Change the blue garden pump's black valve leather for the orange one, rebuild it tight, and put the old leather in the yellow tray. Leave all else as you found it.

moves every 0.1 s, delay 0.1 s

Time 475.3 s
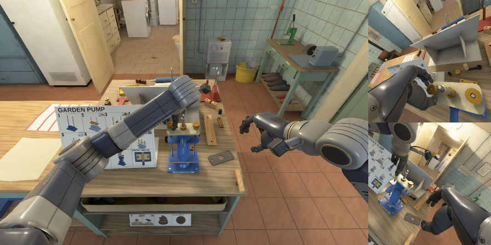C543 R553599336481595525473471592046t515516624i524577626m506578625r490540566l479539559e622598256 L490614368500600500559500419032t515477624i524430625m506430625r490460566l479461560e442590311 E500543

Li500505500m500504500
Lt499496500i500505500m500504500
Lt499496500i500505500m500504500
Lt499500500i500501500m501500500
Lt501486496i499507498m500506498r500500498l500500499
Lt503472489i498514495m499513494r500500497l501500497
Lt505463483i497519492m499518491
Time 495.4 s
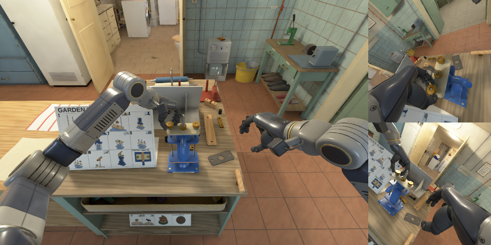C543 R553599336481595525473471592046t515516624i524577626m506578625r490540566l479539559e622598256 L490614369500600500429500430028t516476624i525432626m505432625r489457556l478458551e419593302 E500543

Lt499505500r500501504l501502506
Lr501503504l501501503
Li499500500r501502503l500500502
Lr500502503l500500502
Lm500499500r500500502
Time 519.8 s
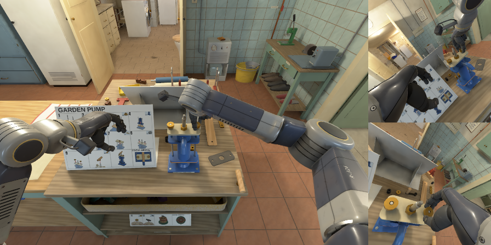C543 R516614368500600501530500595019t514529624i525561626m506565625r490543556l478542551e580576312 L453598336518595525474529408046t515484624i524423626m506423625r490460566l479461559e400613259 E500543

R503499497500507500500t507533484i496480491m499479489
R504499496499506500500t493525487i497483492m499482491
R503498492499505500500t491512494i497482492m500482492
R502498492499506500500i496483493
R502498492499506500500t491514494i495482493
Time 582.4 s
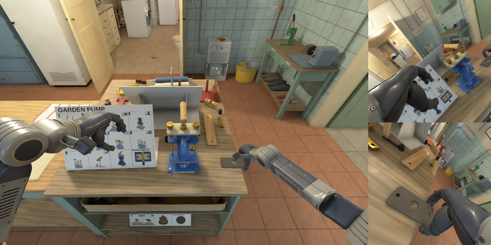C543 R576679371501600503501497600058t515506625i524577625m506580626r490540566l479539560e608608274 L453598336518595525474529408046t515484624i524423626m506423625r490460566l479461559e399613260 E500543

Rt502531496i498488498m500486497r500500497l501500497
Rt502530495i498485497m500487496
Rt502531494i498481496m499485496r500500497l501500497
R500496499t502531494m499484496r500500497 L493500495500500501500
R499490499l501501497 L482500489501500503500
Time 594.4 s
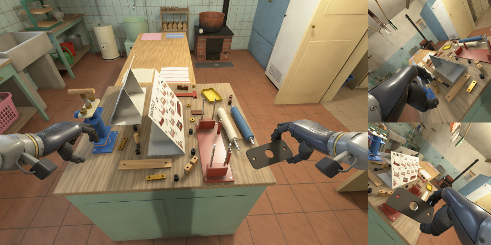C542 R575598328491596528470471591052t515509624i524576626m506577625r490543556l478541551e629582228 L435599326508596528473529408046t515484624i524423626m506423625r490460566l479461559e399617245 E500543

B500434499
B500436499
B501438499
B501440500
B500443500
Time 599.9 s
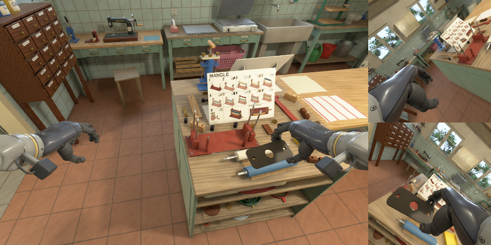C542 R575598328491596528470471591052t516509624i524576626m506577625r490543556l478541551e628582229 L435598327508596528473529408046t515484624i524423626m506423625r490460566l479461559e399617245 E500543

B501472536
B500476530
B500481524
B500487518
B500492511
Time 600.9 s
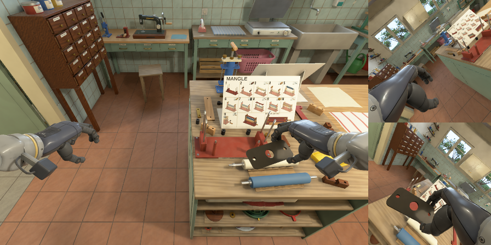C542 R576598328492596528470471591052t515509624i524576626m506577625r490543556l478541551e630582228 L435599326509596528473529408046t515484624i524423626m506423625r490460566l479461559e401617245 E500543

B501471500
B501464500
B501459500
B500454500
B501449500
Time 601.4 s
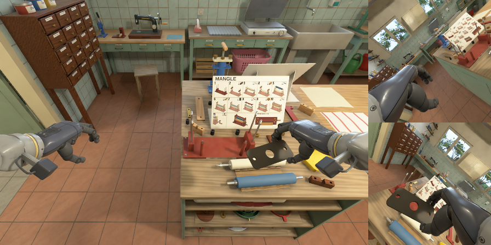C542 R575598328491596528470471591052t515509624i524576626m506577625r490543556l478541551e629582228 L435599326508596528473529408046t515484624i524423626m506423625r490460566l479461559e400617245 E500543

B501444500
B501441501
B501438501
B501435500
B501433500
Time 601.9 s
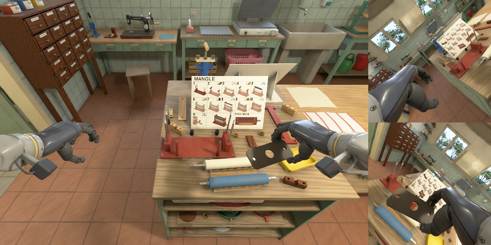C542 R575598328491596528470471591052t515509624i524576626m506577625r490543556l478541551e629582228 L435599326508596528473529408046t515484624i524423626m506423625r490460566l479461559e399617245 E500543

B501432500
B501432500
B501432500
B501433500
B501434500
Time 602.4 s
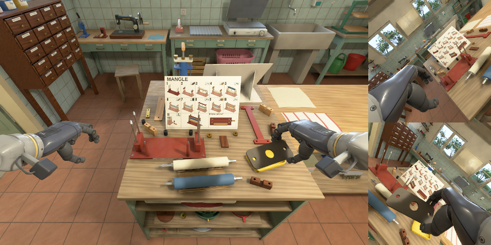C542 R575598328491596528470471591052t515509624i524576626m506577625r490543556l478541551e629582228 L435599326508596528473529408046t515484624i524423626m506423625r490460566l479461559e399617245 E500543

B501436500
B501439501
Rt503532494 B501443501
B501446500
B501451500
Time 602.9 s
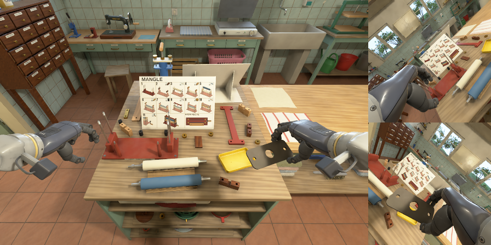C542 R575598328491596528470471591052t515509624i524576626m506577625r490543556l478541551e628582228 L435598326508596528473529408046t515484624i524423626m506423625r490460566l479461559e398617245 E500543

B501456500
B501461500
B501467500
B500474500
B500480500
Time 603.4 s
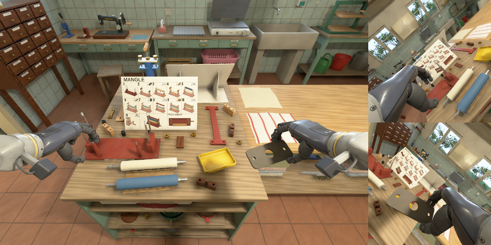C542 R575598328491596528470471591052t515509624i524576626m506577625r490543556l478541551e630582228 L435598326508596528473529408046t515484624i524423626m506423625r490460566l479461559e400617245 E500543

B500486500
B500493500
hold
hold
hold
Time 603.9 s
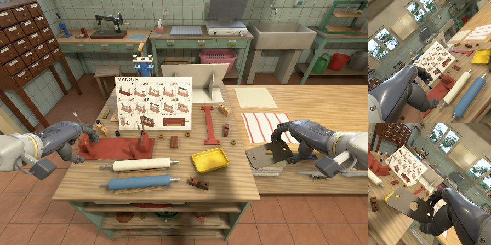C542 R575598328491596528470471591052t515509624i524576626m506577625r490543556l478541551e628582229 L435598326508596528473529408046t515484624i524423626m506423625r490460566l479461559e398617245 E500543

hold
hold
hold
hold
hold
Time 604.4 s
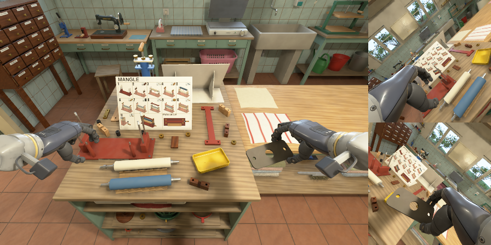C542 R575598328491596528470471591052t515509624i524576626m506577625r490543556l478541551e629582228 L435599326508596528473529408046t515484624i524423626m506423625r490460566l479461559e399617245 E500543

R498501500
R494508507499500499500
R489516517497500498500
R484524526496500497500
R481531532495501497500
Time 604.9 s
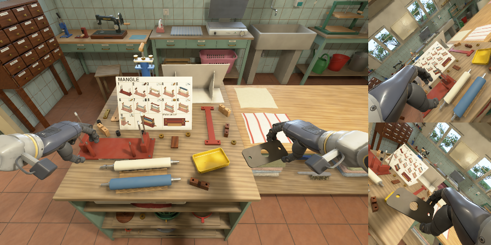C542 R573602332493596526470473591052t515509624i524576626m506577625r490543556l478541551e630582235 L435599327508596528473529408046t515484624i524423626m506423625r490460566l479461559e399617246 E500543

R478533534495501497500
R476532533495500496500e492505553
R478532532496500496500e488505549
R480533531496501496500e484507546
R480533531495501496500
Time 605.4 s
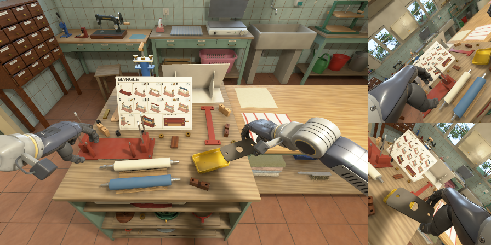C542 R562620350499599516469484594052t515509624i524576626m506577625r490543556l478541551e626585262 L435599326508596528473529408046t515484624i524423626m506423625r490460566l479461559e399617245 E500543

R480533532495501496500
R480533532495500497500
R480533531496500497500
R482535529496501497500e471506534
R484538525496501497500e471507529
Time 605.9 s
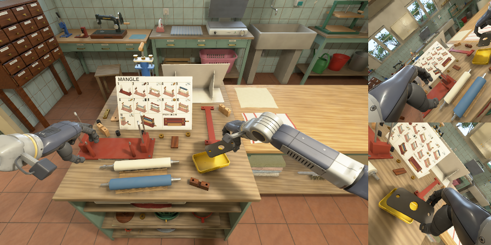C543 R551638367506600506469496595052t515509624i524576626m506577625r490543556l478541551e614589284 L435598326508596528473529408046t515484624i524423626m506423625r490460566l479461559e399616245 E500543

R490540516498500498500e478512516
R496539507e485516505
R501531501
R502521499
R502510498
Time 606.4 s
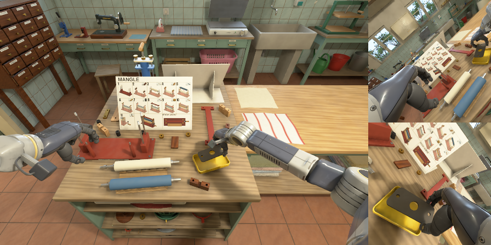C543 R546658375509600502469501595052t515509624i524576626m506577625r490543556l478541551e604595292 L435599326508596528473529408046t515484624i524423626m506423625r490460566l479461559e400617244 E500543

R501503499
hold
R500499499
hold
hold
hold
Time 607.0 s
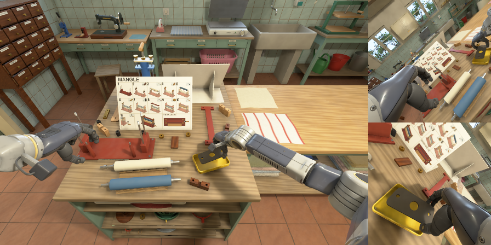C543 R546662375509600503469500595052t515509624i524576626m506577625r490543556l478541551e603597291 L435599326508596528473529408046t515484624i524423626m506423625r490460566l479461559e400617244 E500543

R501498499
hold
R501499499
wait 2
R499510500499501500500
R497519500499502499500
R497520500
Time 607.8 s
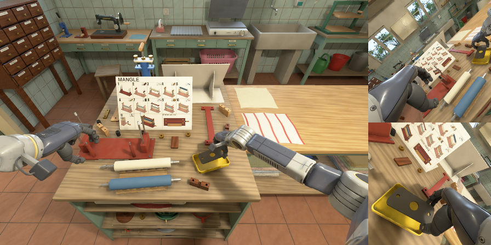C542 R547663375509600502470501595052t515509624i524576626m506577625r490543556l478541551e602598291 L435599326508596528473529408046t515484624i524423626m506423625r490460566l479461559e400617245 E500543

R499517499
R500515499500500500500
R500513500e495503503
R500508500
hold
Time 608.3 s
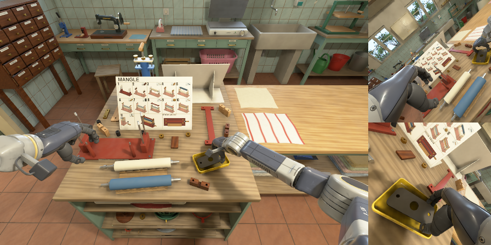C542 R546673375510599501471502596052t515509624i524576626m506577625r490543556l478541551e599601292 L435599326508596528473529408046t515484624i524423626m506423625r490460566l479461559e399617245 E500543

hold
hold
Rt500517499i499491499m500493499
Rt499500500i500499500m500499500
Rt500498500i500502500m500501500
Rt500498500i500503500m500503500
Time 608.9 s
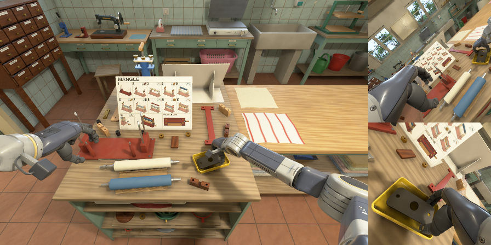C543 R546673375510599501471502596055t515507625i524577626m506577625r490543556l478541551e599601292 L435598326508596528473529408046t515484624i524423626m506423625r490460566l479461559e399617245 E500543

Rt501498500i500504500m500504500
Rt500498500i500507500m500506500r500499502l500499501
Rt500501500i500505500m500507500r500498504l500498505
Rt500503500m500507500r500499503l500499504
Rt500503499r500499506
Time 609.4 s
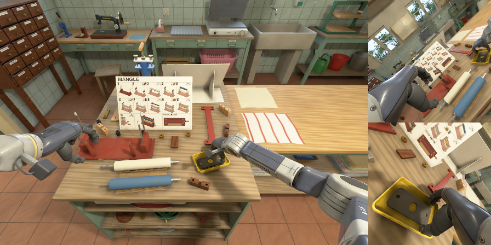C542 R546673375510599501471502596061t515507625i524584626m506582625r490541559l478540554e599601292 L435598326508596528473529408046t515484624i524423626m506423625r490460566l479461559e399617245 E500543

Rt500501500m500503501r500499507l501500505
R501496499l501499505
R501489499i500501499m500501500r500500502
R501481499t500497500i500504500m500502500r500500501
R501476500t500497500i500504500
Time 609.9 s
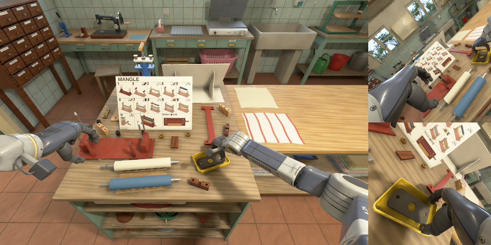C543 R546670375510599501471502596062t515508625i524584625m506586625r490540566l479539560e599601292 L435599326508596528473529408046t515484624i524423626m506423625r490460566l479461559e399617245 E500543

R500468500t500493500i500507500m500506500e506485505
R499458501e507479507
R502453495501500501500t500494500i500506500m500506500e512479502
R506455484502500502500
R512458473503500502500
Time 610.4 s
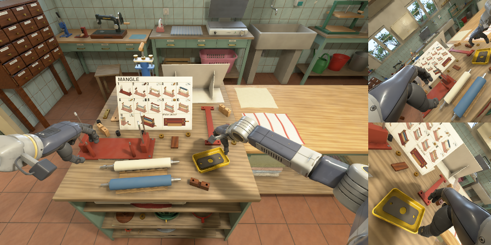C543 R547650374509600502471500596078t515500625i524593625m506593626r490540566l479539560e604592293 L435599326508596528473529408046t515484624i524423626m506423625r490460566l479461559e400617244 E500543

R516460467504500503500
R519462464505499504500e529491466
R521464465505499504500
R521466466505499503500
R521466466505500503500
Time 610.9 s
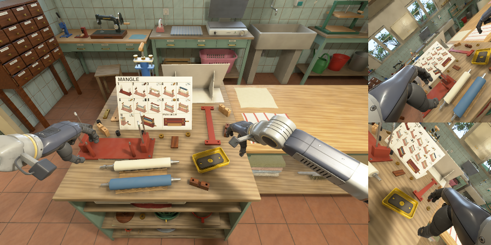C542 R556629357503599512471490595081t515499625i524595626m506594626r490540566l479539560e620588276 L435598326508596528473529408046t515484624i524423626m506423625r490460566l479461559e399617245 E500543

R521466466505500504500
R521467467504499504500e516489455
R521467466504499504500e513488452
R521468465505499504500e508491448
R519469466505499503500
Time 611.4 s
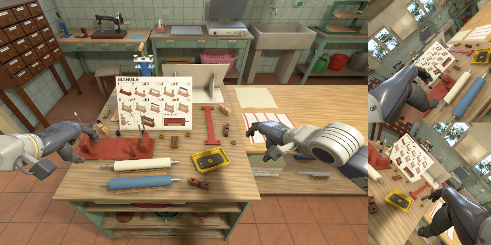C542 R567611340496598521471479593081t515499625i524595626m506594626r490540566l479539560e629584251 L435599326508596528473529408046t515484624i524423626m506423625r490460566l479461559e399617245 E500543

R516471468505499503500
R513476474504500503500
R510481481502500502500
R506488488501500501500
R503495495
